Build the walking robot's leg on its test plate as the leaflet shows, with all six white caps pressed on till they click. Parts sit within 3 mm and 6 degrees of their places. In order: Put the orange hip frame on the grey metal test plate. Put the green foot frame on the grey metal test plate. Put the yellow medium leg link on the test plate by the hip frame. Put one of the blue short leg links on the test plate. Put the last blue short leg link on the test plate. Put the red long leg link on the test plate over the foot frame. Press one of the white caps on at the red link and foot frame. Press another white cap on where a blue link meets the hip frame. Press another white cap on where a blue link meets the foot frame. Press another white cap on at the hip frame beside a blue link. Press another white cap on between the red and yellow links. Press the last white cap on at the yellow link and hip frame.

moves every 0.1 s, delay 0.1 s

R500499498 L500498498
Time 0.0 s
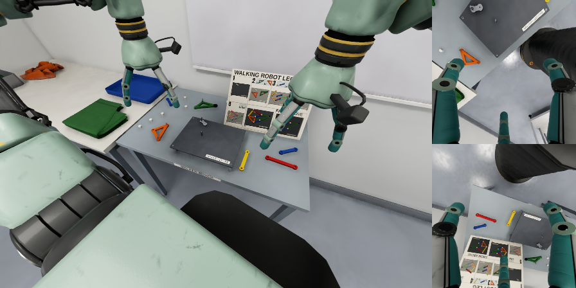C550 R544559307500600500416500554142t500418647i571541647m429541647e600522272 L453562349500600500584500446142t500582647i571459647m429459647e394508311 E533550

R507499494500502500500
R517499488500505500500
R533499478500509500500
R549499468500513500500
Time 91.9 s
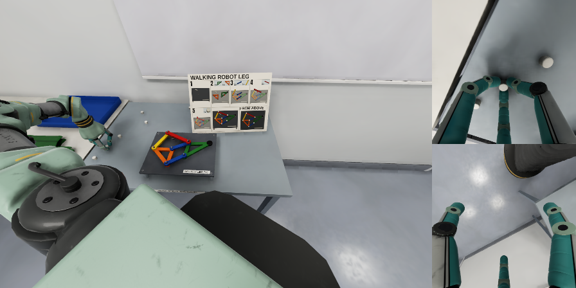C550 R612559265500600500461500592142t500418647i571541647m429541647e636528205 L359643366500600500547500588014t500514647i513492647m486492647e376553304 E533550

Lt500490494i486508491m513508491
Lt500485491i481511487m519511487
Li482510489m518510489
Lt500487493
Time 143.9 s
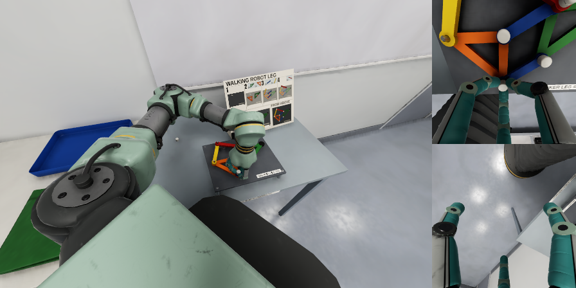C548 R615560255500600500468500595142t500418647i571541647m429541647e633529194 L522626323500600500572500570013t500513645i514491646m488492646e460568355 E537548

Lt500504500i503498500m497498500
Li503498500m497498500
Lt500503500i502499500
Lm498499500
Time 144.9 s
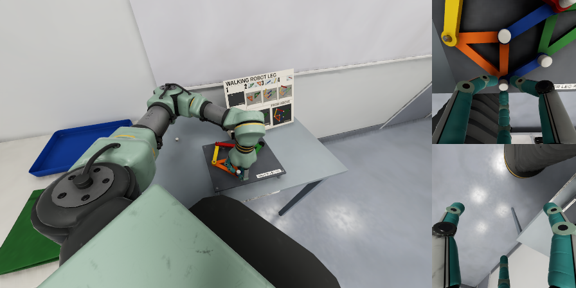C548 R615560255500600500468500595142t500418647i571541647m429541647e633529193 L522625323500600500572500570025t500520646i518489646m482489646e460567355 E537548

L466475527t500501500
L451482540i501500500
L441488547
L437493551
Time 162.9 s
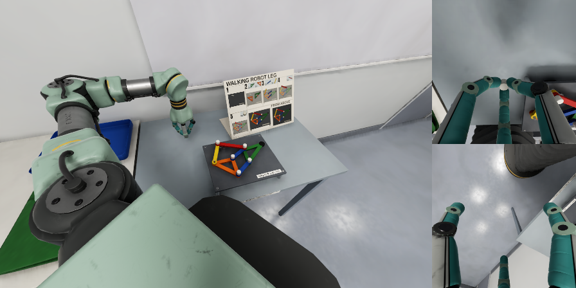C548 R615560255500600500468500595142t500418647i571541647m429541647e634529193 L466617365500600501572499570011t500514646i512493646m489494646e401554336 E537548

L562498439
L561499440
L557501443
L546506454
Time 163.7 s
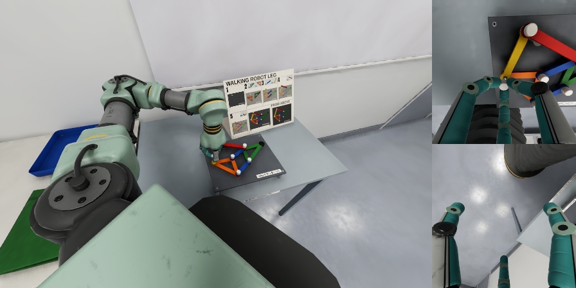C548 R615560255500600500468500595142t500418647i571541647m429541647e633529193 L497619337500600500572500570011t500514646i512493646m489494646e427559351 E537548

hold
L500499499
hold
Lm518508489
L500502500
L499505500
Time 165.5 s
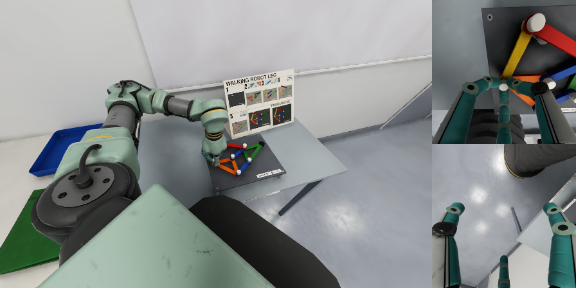C548 R615560255500600500468500595142t500418647i571541647m429541647e634529194 L497626336500600500572500570011t500513645i513493646m489494646e429563351 E537548

L499507499
hold
Lt500489494m518511488
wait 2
L499502499t500494497i490506495m509505495
L499499499t500499500i499500500m500499500
L499498499t500501500i501499500m499499500
L499497499t500502500i502499500m498499500
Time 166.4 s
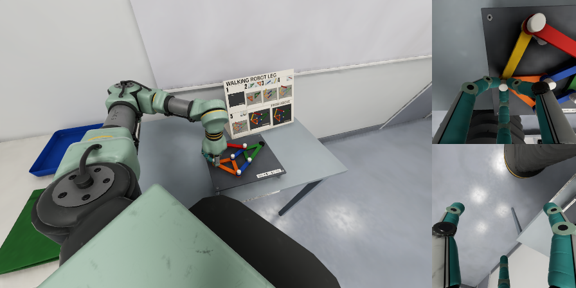C548 R615560255500600500468500595142t500418647i571541647m429541647e634529194 L498626337500600501572499570012t500513645i513492646m488493646e429563351 E537548

Lt500504500i503499500m497499500
Li503498500m497498500
Lm496498500
Lt500502501i502499500m497498500
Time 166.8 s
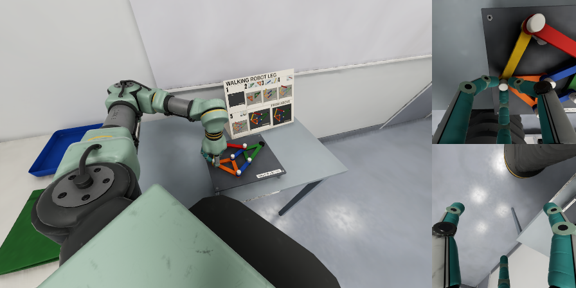C548 R615560255500600500468500595142t500418647i571541647m429541647e633529193 L497625336500600500572500570018t500517645i516490646m486492646e429563351 E537548

Lt500503501m497499500
Lt500503501
Li501500500
hold
L499499499
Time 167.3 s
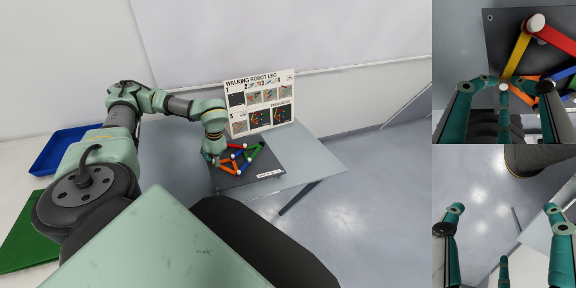C548 R615560255500600500468500595142t500418647i571541647m429541647e633529193 L497625336500600500572500570026t500521646i518489647m482490646e429563351 E537548

L498499499
hold
hold
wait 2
L499487499
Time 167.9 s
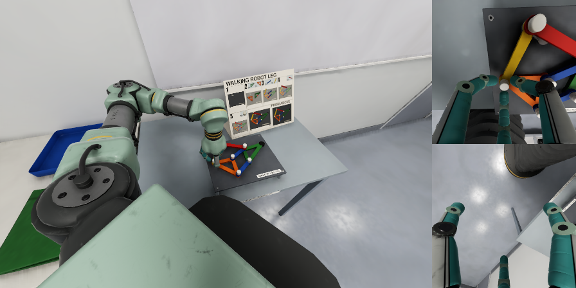C548 R615560255500600500468500595142t500418647i571541647m429541647e634529193 L497625336500600500572500570026t500521646i519489647m482490646e428563351 E537548

L497474500t500505500i504498500m496497500
L488455503501496500500t500513500i511494500m489493500
L475443506500493500500
L459440509500489500500
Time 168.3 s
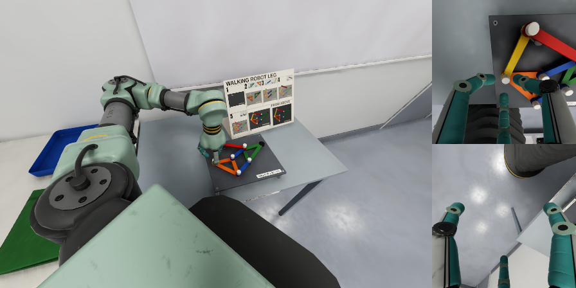C548 R615560255500600500468500595142t500418647i571541647m429541647e633529193 L495617337500600501570499571041t500530646i525486647m475486646e427560350 E537548

L448445511500487500500
L449456510500487500500
L457468509499490501500
L472481505499493501500
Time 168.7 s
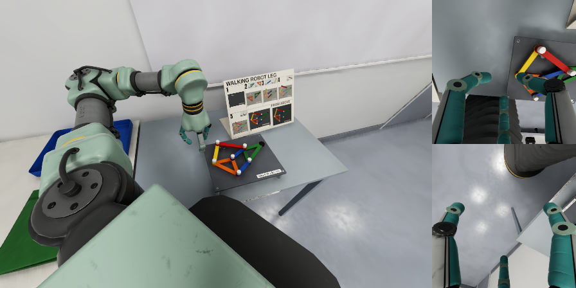C548 R615560255500600500468500595142t500418647i571541647m429541647e634529193 L481601340501600501560499580051t500534646i529483647m471483646e413552344 E537548

hold
hold
hold
L499498499
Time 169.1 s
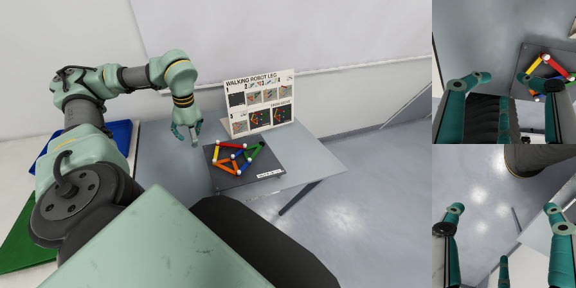C548 R615560255500600500468500595142t500418647i571541647m429541647e634529193 L476597341500600500557500582051t500534646i529483647m471483646e407550340 E537548

hold
hold
hold
hold
hold
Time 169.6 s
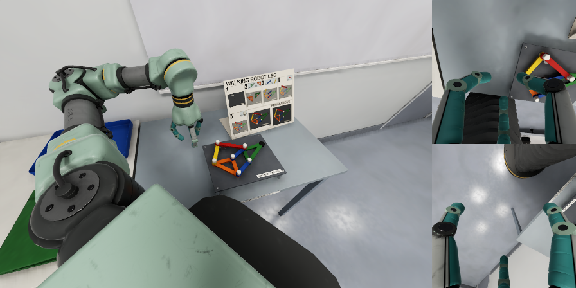C548 R615560255500600500468500595142t500418647i571541647m429541647e634529193 L476597341500600500557500582051t500534646i529483647m471483646e407550340 E537548

hold
hold
hold
hold
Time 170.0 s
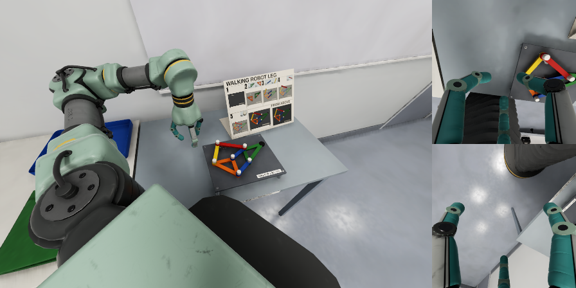C548 R615560255500600500468500595142t500418647i571541647m429541647e634529193 L476597341500600500557500582051t500534646i529483647m471483646e407550340 E537548

hold
hold
hold
hold
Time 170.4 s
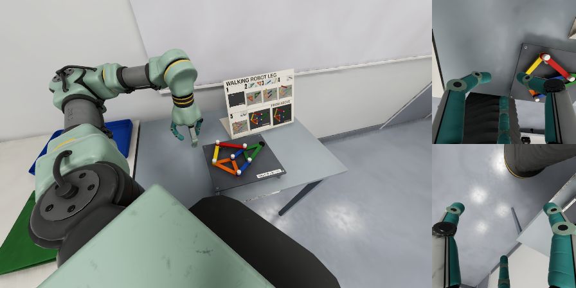C548 R615560255500600500468500595142t500418647i571541647m429541647e634529193 L476597341500600500557500582051t500534646i529483647m471483646e407550340 E537548

done
